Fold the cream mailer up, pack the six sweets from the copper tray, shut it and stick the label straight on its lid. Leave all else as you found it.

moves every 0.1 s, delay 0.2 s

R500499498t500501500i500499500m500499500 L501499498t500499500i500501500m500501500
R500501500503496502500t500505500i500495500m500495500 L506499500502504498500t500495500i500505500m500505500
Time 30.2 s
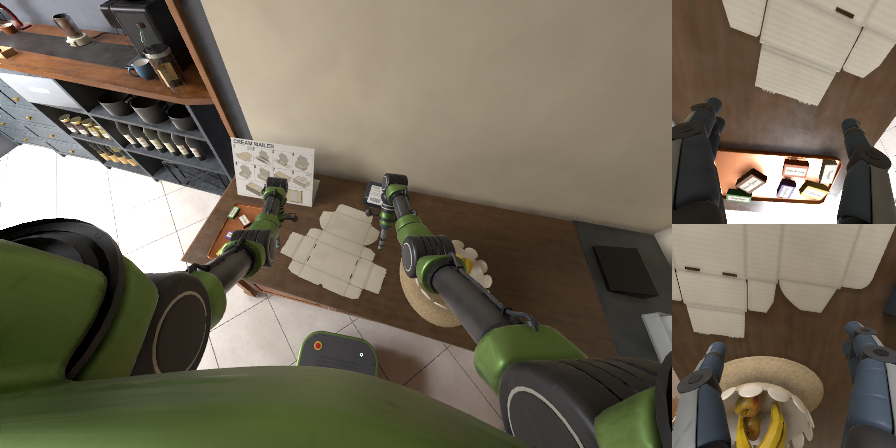C559 R548711368500600500518500598126t500425646i512574647m488574647e554626303 L440724375500600500482500402126t500575645i512426647m488426647e445635312

R500505503507491506500 L514501502504510494500t500495500i500505500m500505500
R500508504510486510500t500504500i500496500m500496500 L522501504506515490500t500495500i500505500m500505500
R500510505512483511500t500504500i500496500m500496500 L527501504507519488500t500495500i500504500m500504500
R500510504513481511500t500504500i500496500m500496500 L529501503508520487500t500495500i500504500m500504500
R500509503513481511500t500504500i500496500m500496500 L528501502508521488500t500496500i500504500m500504500
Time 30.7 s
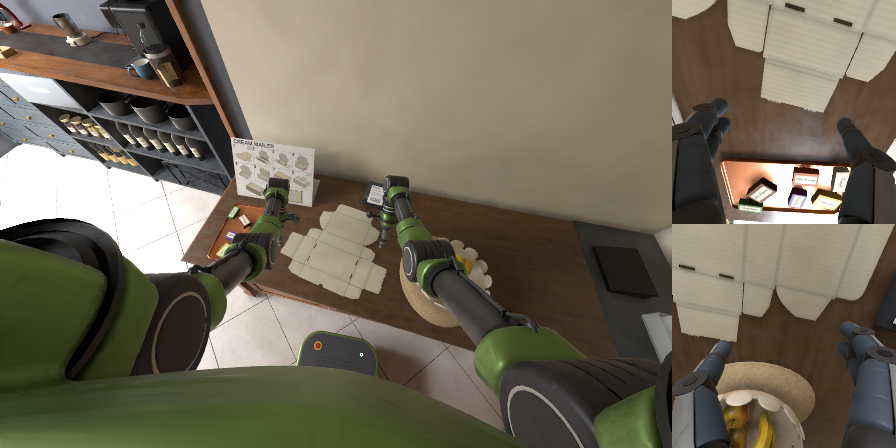C559 R548713369493600506508494599120t500431646i512568647m488568647e555628301 L444725377507600504472505404119t500569646i512432647m488432647e446636310

R500508501513480510500t500504500i500496500m500496500 L528501501508521488500t500496500i500504500m500504500
R500506500513480509500t500504500i500496500m500496500 L528500501507521489500t500496500i500504500m500504500
R500505499513479508500t500504499i500497499m500497499 L528498500507521489500t500496500i500504500m500504500
R501504497512479508500t500504499i500497499m500497499 L527498499507522490500t500496500i500504500m500504500
R502503494512479507500t500504500i500496500m500496500 L526497497508522490500t500496500i500504500m500504500
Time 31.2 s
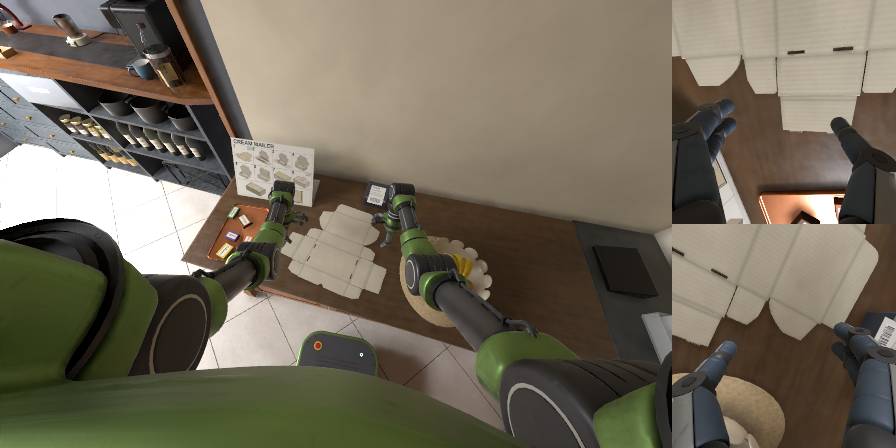C559 R547716371475595519483476596106t500438646i512561647m488561647e557634295 L456725378525596509448521417105t500562646i512439647m488439647e448640306

R501502493512478506500t500506500i500495500m500495500 L526497495508522490500t500496500i500504500m500504500
R502502491512478505500t500506500i500495500m500495500 L525496493508522491500t500496500i500504500m500504500
R502501490511478505500t500505500i500495500m500495500 L524495492507522491500t500496500i500504500m500504500
R503501489511478504500t500505500i500495500m500495500 L522494491507523492500t500496500i500504500m500504500
R503501488511477503500t500506500i500495500m500495500 L522494491507523492500t500496500i500504500m500504500
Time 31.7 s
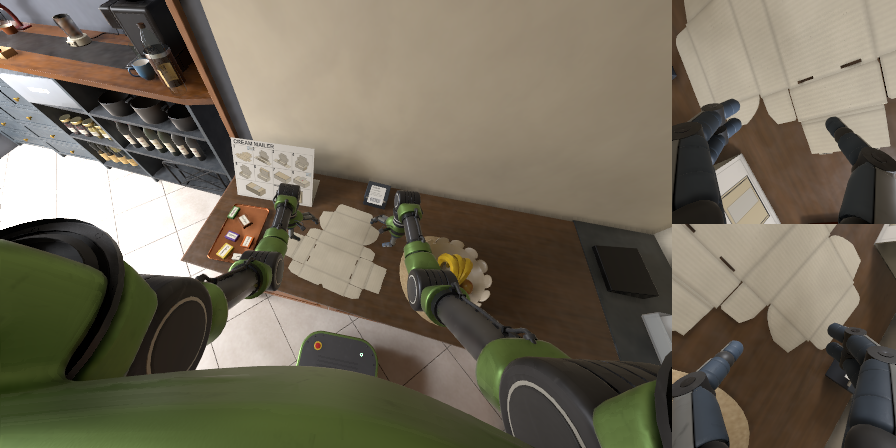C559 R547717369459588525457457580090t500446645i512554646m488554646e558640285 L467724377542590508428538442092t500555646i512445647m488445647e450644299

R504501487511477502500t500505500i500495500m500495500 L521494490508523493500t500496500i500504500m500504500
R504500486510476502500t500505500i500495500m500495500 L520494489508523494500t500496500i500505500m500505500
R505500483509477501500t500505500i500495500m500495500 L519494488508523494500t500496500i500505500m500505500
R505500482509476500500t500505500i500495500m500495500 L519493488508523495500t500496500i500505500m500505500
R506500481509476499500t500505500i500495500m500495500 L518493488508523495500t500496500i500505500m500505500
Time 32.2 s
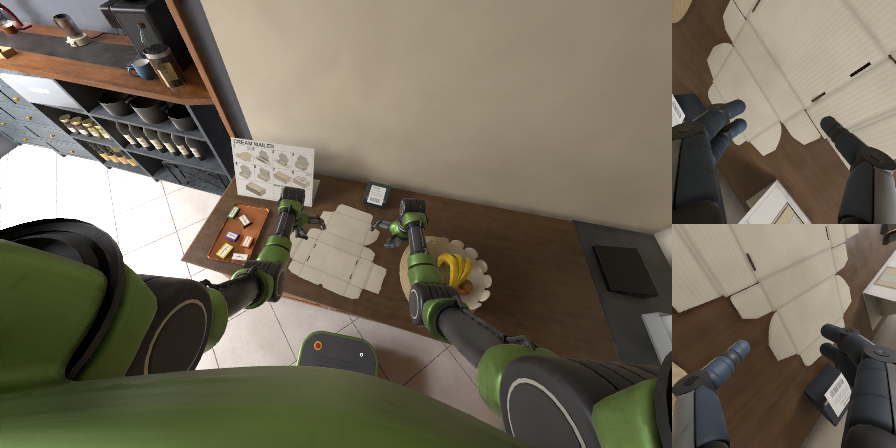C559 R548718365449583522439447558077t500453645i512547646m488547646e559644279 L475722374551586503419549468081t500550646i512451647m488451647e451646294

R508500481509476499500t500505500i500495500m500495500 L517494488508523495500t500496500i500505500m500505500
R510499481509476498500t500505500i500495500m500495500 L515494487508524496500t500496500i500505500m500505500
R511499479508477498500t500505500i500495500m500495500 L514494486508524496500t500495500i500505500m500505500
R509498482507481498500t500505500i500495500m500495500 L511493489506519497500t500495500i500505500m500505500
Rt500505500i500495500m500495500 Lt500495500i500505500m500505500
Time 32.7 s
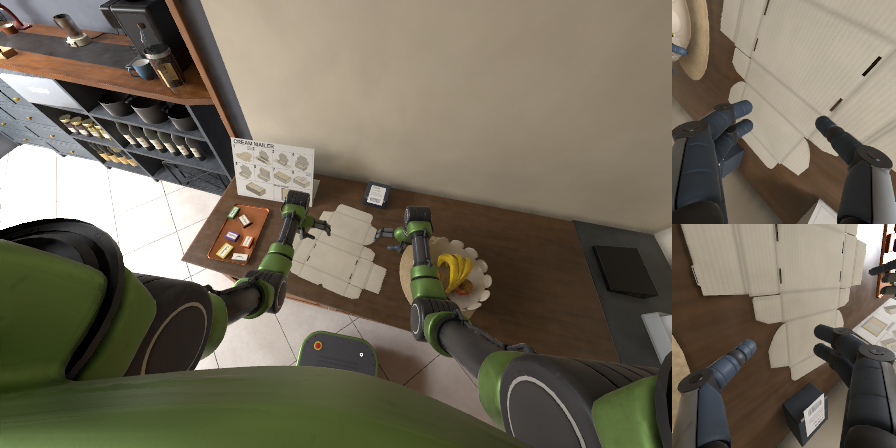C559 R551718357443581513422442525061t500461645i512539646m488539646e560649269 L483719369556582493418557504067t500543646i512459647m488459647e452649287

Rt500505500i500495500m500495500 L503497496502505499500t500495500i500505500m500505500
Rt500505500i500495500m500495500 Lt500495500i500505500m500505500
Rt500505500i500495500m500495500 Lt500495500i500505500m500505500
Rt500505500i500495500m500495500 Lt500495500i500505500m500505500
Rt500505500i500495500m500495500 L500500499t500495500i500505500m500505500
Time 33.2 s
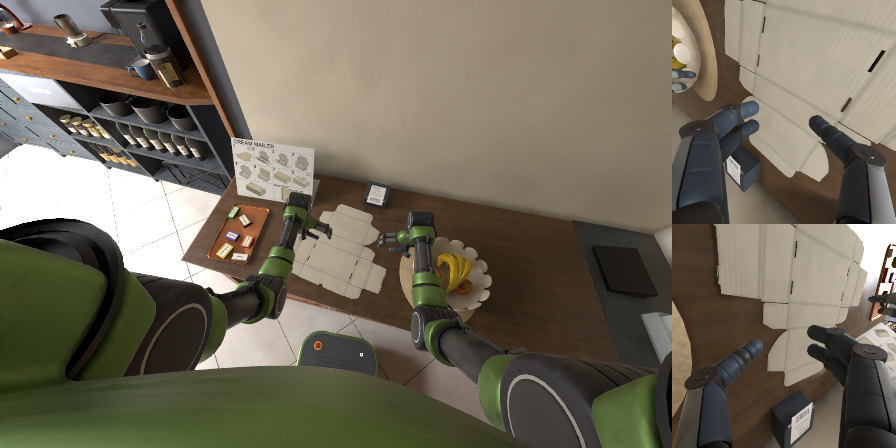C559 R553718354443582510420442515046t500469645i512532647m488532647e560650266 L485718367557582490420558515052t500535646i512466647m488466647e452650285

Rt500505500i500495500m500495500 Lt500495500i500505500m500505500
R500499498t500505500i500495500m500495500 Lt500494500i500505500m500505500
R499499498t500505500i500495500m500495500 Lt500494500i500505500m500505500
R499499498t500505500i500495500m500495500 Lt500494500i500506500m500506500
Rt500505500i500495500m500495500 Lt500494500i500505500m500505500
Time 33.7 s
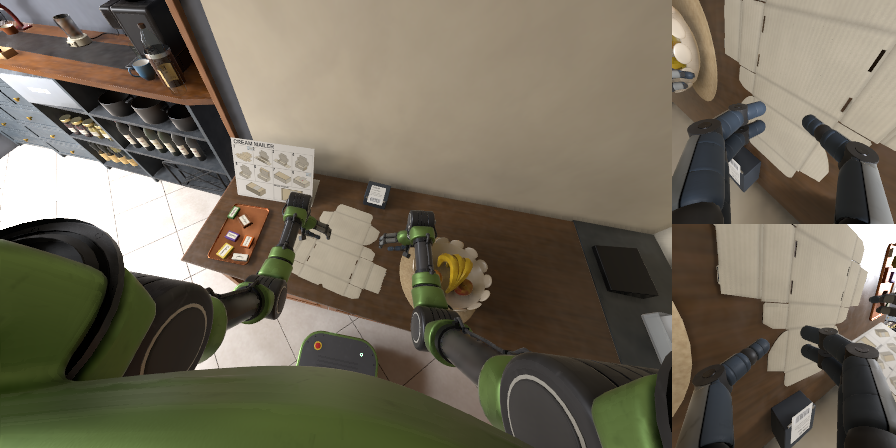C559 R553718354443582510420442515031t500476645i512525647m488525647e560650266 L485719367557582490420558514036t500527646i512473647m488473647e452650285

Rt500505500i500495500m500495500 Lt500494500i500505500m500505500
Rt500505500i500495500m500495500 Lt500494500i500505500m500505500
Rt500505500i500495500m500495500 Lt500494500i500505500m500505500
Rt500505500i500495500m500495500 Lt500494500i500506500m500506500
Rt500505500i500495500m500495500 Lt500494500i500506500m500506500 B499501500
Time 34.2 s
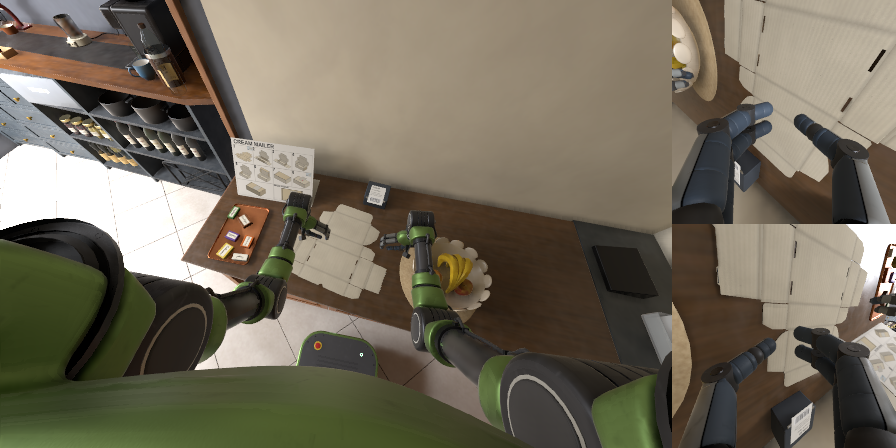C559 R553718354443582510420442515018t500483645i512518647m488518647e560650265 L485719367557582490420558514021t500519646i512480647m488480647e452650285

Rt500505500i500495500m500495500 L500499499t500494500i500506500m500506500 B493506497
Rt500505500i500495500m500495500 Lt500494500i500506500m500506500 B484516494
Rt500505500i500495500m500495500 Lt500494500i500506500m500506500 B473526489
Rt500505500i500495500m500495500 Lt500495500i500506500m500506500 B465535486
Rt500503500i500495500m500495500 Li500506500m500506500 B458541484
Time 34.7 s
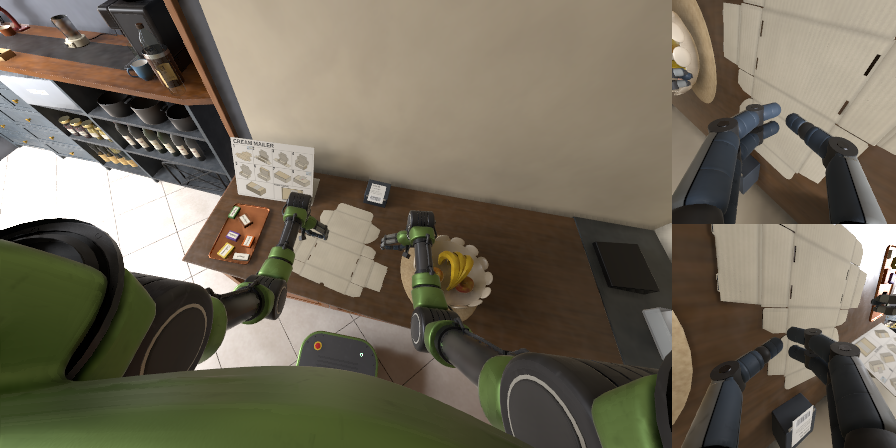C559 R551718353443581510420442515001t500492645i512510647m488510647e557650263 L483719366556582490419557514002t500509646i512490647m488490647e449650283

Ri500499500m500499500 Lt500494497i500505498m500505498 B454545483
Rt500510496i500493497m500493497 Lt500485492i500512494m500512494 B453546482
Rt500520488i500485492m500485492 Lt500479487i500517491m500516491 B456544482
Rt500527481i500477487m500477487 Lt500473481i500523487m500523487 B461539484
Rt500525482 B467532487
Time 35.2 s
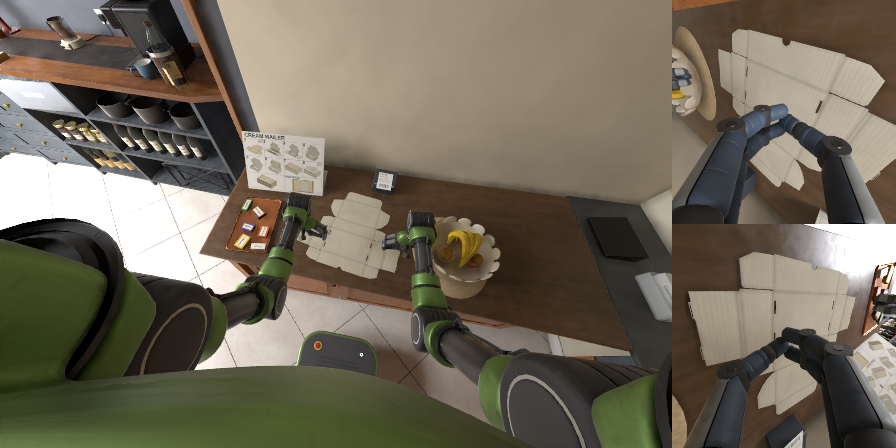C559 R553717354443582511420442515000t500498644i512505646m488505646e563650269 L485718367557582490420558515000t500502644i512496645m488496645e456650288

Lt500477484i500520488m500520488 B475524491
Rt500520485 Lt500479485i500518489m500518489 B485514495
R503500499
hold
hold
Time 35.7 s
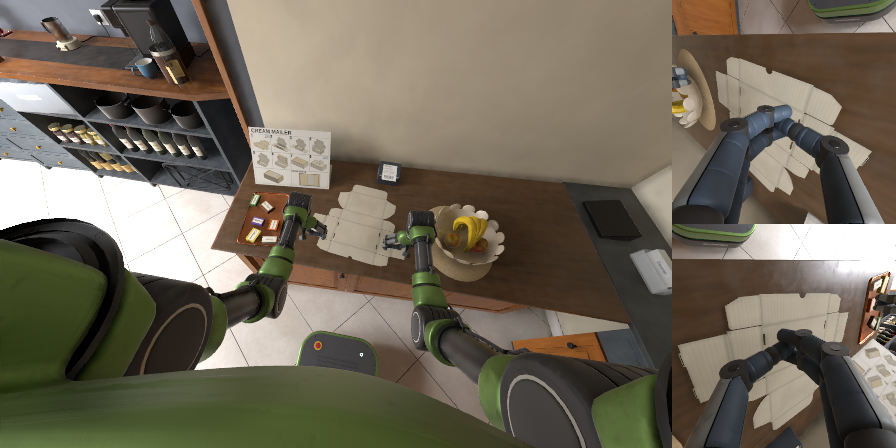C559 R554717355443582511420442515000t500503641i512501644m488501644e562650267 L486718368557581490420558515000t500498641i512500644m488500644e455650287

Rt500520486
hold
hold
hold
hold
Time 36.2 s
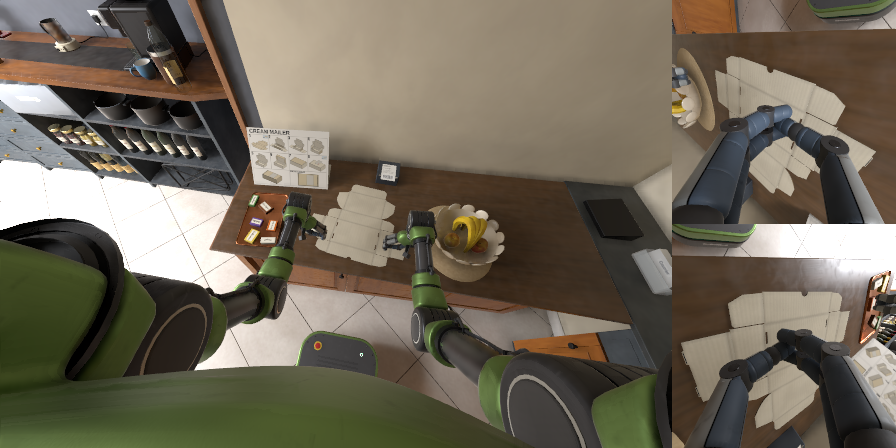C559 R552718353443582510420442515000t500503641i512501644m488501644e559650265 L484719367557582490420558514000t500498641i512500644m488500644e452650285

hold
hold
R501502499 L501501499
R500507498e500508501 L500507498e500508501
R499516498e500517501 L499516498e500517501
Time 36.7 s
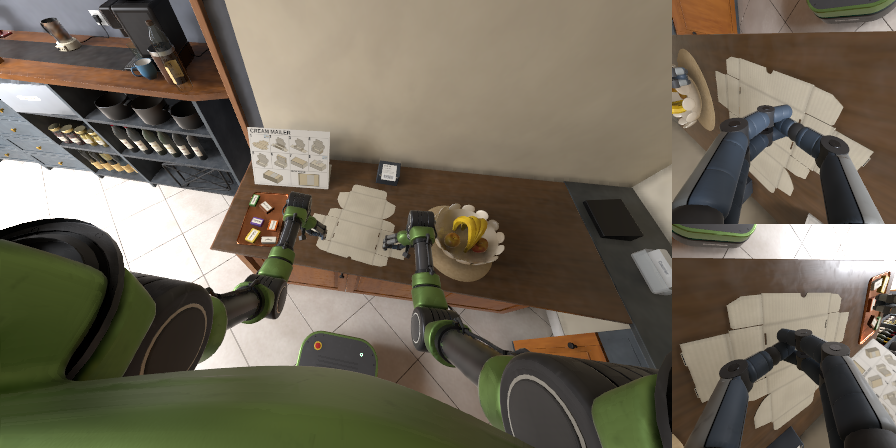C559 R553718354443582510420442515000t500503641i512501644m488501644e559650265 L485719367557582490420558514000t500498641i512500644m488500644e452650285

R499525498e500525502 L499526498e500525502
R499531499e500528503 L499531499e500527503
R500533500e500527503 L500533500e501527503
R500530500e500527502 L500530500e500527502
R500522499e500528501 L500522499e500528501
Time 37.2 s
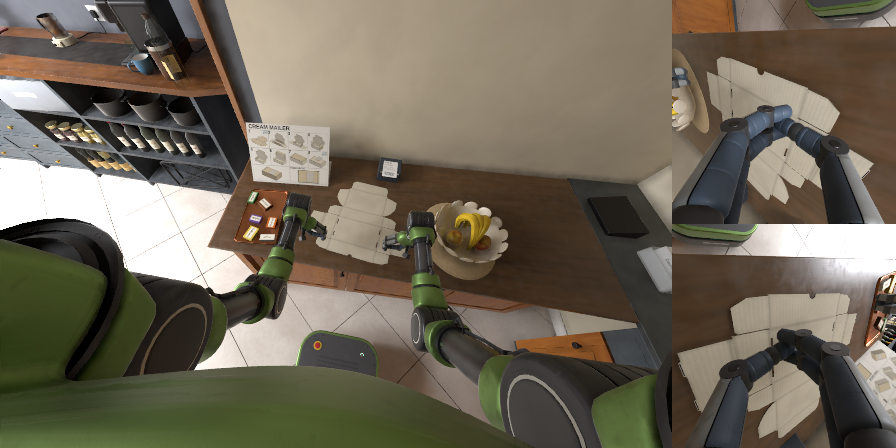C559 R553719354443582510420442515000t500503641i512501644m488501644e560649266 L485719367557582490420558514000t500498641i512500644m488500644e453648286

hold
R500504498
hold
hold
hold
